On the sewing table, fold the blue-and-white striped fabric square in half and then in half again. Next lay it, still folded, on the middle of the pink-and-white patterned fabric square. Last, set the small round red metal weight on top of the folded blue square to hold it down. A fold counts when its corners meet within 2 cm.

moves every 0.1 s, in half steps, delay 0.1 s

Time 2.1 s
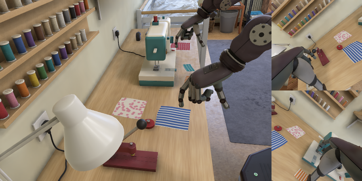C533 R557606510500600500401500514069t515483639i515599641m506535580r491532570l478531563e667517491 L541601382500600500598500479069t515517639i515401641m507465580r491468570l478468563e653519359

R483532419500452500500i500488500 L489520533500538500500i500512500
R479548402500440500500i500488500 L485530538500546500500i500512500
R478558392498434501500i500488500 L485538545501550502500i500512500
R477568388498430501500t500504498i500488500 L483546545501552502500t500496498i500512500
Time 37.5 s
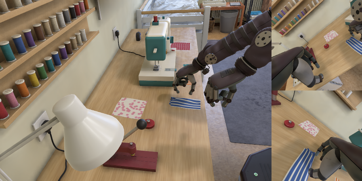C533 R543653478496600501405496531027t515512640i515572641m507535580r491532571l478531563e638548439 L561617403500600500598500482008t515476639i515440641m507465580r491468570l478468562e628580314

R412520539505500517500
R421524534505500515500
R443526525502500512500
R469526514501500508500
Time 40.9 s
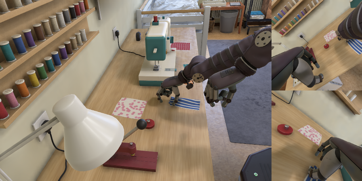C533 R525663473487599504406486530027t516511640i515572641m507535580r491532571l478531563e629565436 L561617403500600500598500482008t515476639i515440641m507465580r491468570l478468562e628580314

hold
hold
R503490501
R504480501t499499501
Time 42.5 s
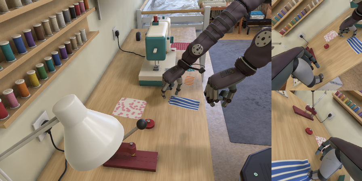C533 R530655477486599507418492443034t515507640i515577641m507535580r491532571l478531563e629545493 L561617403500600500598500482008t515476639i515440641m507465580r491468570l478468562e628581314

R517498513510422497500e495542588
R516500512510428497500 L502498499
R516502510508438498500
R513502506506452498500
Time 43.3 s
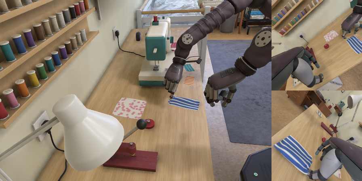C533 R533655479483598507462500408034t515507640i515577641m507535580r491532571l478531563e628554508 L561617403500600500598500482008t515476639i515440641m507465580r491468570l478468562e628580314

hold
R502500499
R501510502500494500500
R499520503500488500500
R499528504
R501528502
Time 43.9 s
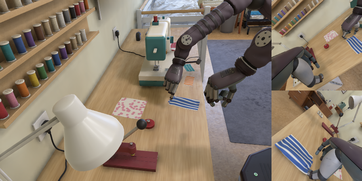C533 R533658480483598506466500406034t515507640i515577641m507535580r491532571l478531563e626557509 L561617403500600500598500482008t515476639i515440641m507465580r491468570l478468562e628580314

R502526499500498500500
R501522502
R501520502
R503516501
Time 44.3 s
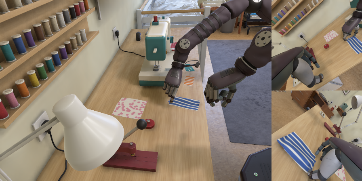C533 R533662480483598506467500406034t515507640i515577641m507535580r491532571l478531563e625560509 L561617403500600500598500482008t515476639i515440641m507465580r491468570l478468562e628580314

R502512499
R502506499
hold
R503504501
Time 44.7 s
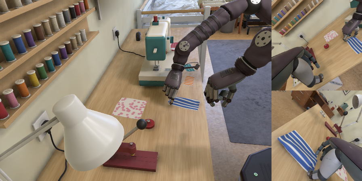C533 R532664479483598506467500406034t515507640i515576640m507535580r491532571l478531563e624561509 L561617403500600500598500482008t515476639i515440641m507465580r491468570l478468562e628580314

Rt500507499i500495500
hold
Rt500506500
Rt500501500i500495500
hold
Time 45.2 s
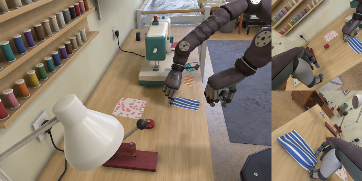C533 R532664479483598506467500406026t515513639i515574640m507535580r491532571l478531563e624561510 L561617403500600500598500482008t515476639i515440641m507465580r491468570l478468562e628580314

Rt500495500i500499500
Rt500501500i501495499m500500499r500500499l500500499
Rt500506499i501491498m500500496r500500496l500500497
Rt501508499i501490498
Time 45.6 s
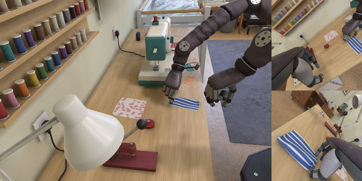C533 R532664479483598506467500406025t515512639i515569640m507535579r491532570l478531562e624561510 L561617403500600500598500482008t515476639i515440641m507465580r491468570l478468562e628580314

Rt501508500i501493499m500500496r500500496l500501497
Rt501506500i500496500m500500496r500501496l500501497
Rt501504500i500499500m500500496l500501497
Ri499500501m500500496r500501497l500501497
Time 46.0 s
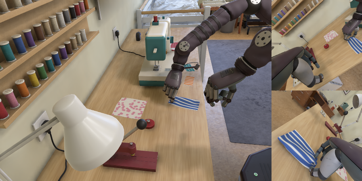C533 R532664480483598506467501406015t515518639i516560639m507536573r491533564l478532558e624561509 L561617403500600500598500482008t515476639i515440641m507465580r491468570l478468562e628580314

Rr500501498
Rt501501500i500501501m500501500r500501500l500501500
Ri500500501m500500502r500500501l500500501
R503502497505500496500t500501501i500501501m500500503r500499502l500500502
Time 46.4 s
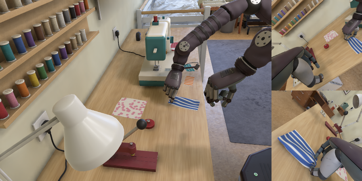C533 R532664480483598506467501406015t515519639i515560639m507536571r491534563l478534556e624561509 L561617403500600500598500482008t515476639i515440641m507465580r491468570l478468562e628580314

R503500495517502493500m500499503r500499503l500499502
R501498491528506489500m500500503l500499502
R501498491534506487500t500501500i500501501m500500503r500500503l500499502
R501498491534506489500
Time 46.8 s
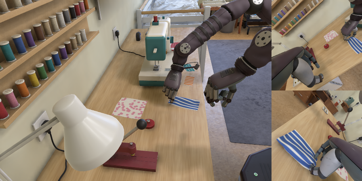C533 R532664479489597519465514407013t515520640i515560640m507535575r491533566l478532559e622558500 L561617403500600500598500482008t515476639i515440641m507465580r491468570l478468562e628580314

R502498493529506491500m500500502l500500502
R503500495521504493500i500504501m500499504r500499503l500499503
Rt500494500i500512501m500500503r500499503
Ri500514501m500500502
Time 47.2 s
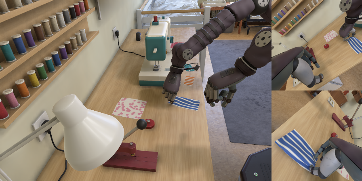C533 R532663479493594532464528411014t515519640i515561639m507535579r491532569l478531562e621557490 L561617403500600500598500482008t515476639i515440641m507465580r491468570l478468562e628580314

Ri500514501
Ri500513502
Ri499511502
R504504499i499511502
R504494499
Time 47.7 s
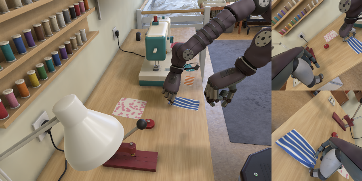C533 R532663479493594533464528411022t515514640i515568639m507535579r491532570l478531562e621556490 L561617403500600500598500482008t515476639i515440641m507465580r491468570l478468562e628580314

R504484501i499511503
R503470501496500501500
R503458503490498503500t500498500i500507501
R510458505483500505500i501498499
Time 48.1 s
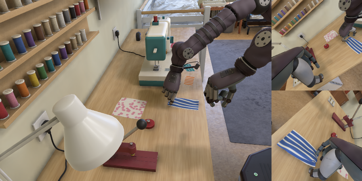C533 R533660479493595532464527411028t515514640i514579642m507535579r491532570l478531562e623554492 L561617403500600500598500482008t515476639i515440641m507465580r491468570l478468562e628580314

R521466506476504504500t500498500i501494499
R529476505472506503500i500493499
R532480507470508503500
R531482505470506503500
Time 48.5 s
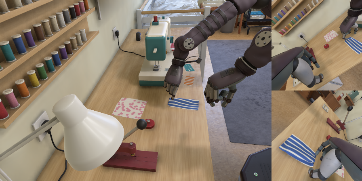C533 R536655479491598518462514409028t515512640i515574641m507535579r491532570l478531562e627551501 L561617403500600500598500482008t515476639i515440641m507465580r491468570l478468562e628580314

R527484504473506502500
R516488503
R509494501492502501500
hold
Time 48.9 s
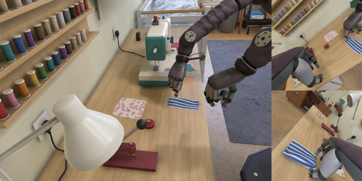C533 R539652479490599505459501409027t515512640i515573641m507535579r491532570l478531562e631550508 L561617403500600500598500482008t515476639i515440641m507465580r491468570l478468562e628580314

hold
hold
R504498501497514499500
R508498498497532499500
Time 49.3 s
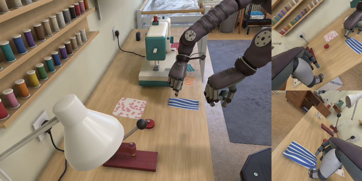C533 R540652479490599505458500409027t515512640i515573641m507535579r491532570l478531562e631550508 L561617403500600500598500482008t515476639i515440641m507465580r491468570l478468562e628580314

R511496494496552499500
R512496492496566499500
R512496492495578497500
R514498491495584497500
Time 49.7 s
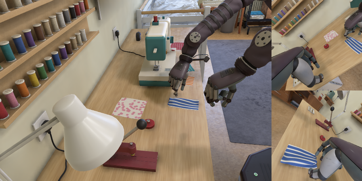C533 R541652478493600505432499427027t515512640i515573641m507535579r491532570l478531562e634542501 L561617403500600500598500482008t515476639i515440641m507465580r491468570l478468562e628580314

R515500493495586497500
R515502493496586499500
R515504495496586499500
R513504494496586499500
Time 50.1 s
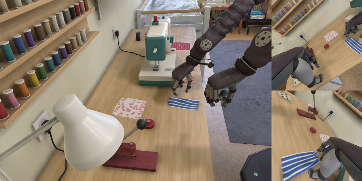C533 R544653476498600503405498470027t515512640i515573641m507535579r491532570l478531562e636536477 L561617403500600500598500482008t515476639i515440641m507465580r491468570l478468562e628580314

R511502496497582499500
R509502495497574499500
R509500495500562500500
R507500496500548500500
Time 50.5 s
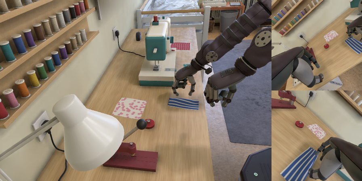C533 R546654475500600500402500518027t515512640i515573641m507535579r491532570l478531562e638543446 L561617403500600500598500482008t515476639i515440641m507465580r491468570l478468562e628580314

R505500496500530500500
hold
hold
hold
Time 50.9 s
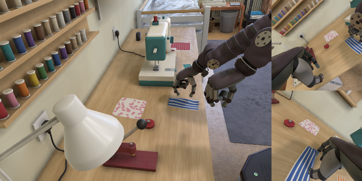C533 R546654474499600500406499535027t515512640i515573641m507535579r491532570l478531562e640548436 L561617403500600500598500482008t515476639i515440641m507465580r491468570l478468562e628580314

hold
R503516501
R503534501
R503546501
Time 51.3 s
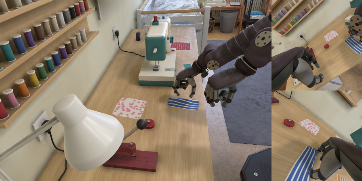C533 R547657474500600500406500535027t515512640i515573641m507535579r491532570l478531562e639549436 L561617403500600500598500482008t515476639i515440641m507465580r491468570l478468562e628580314

R501544502
R503534501
R501524502
Rt500498500i500499500
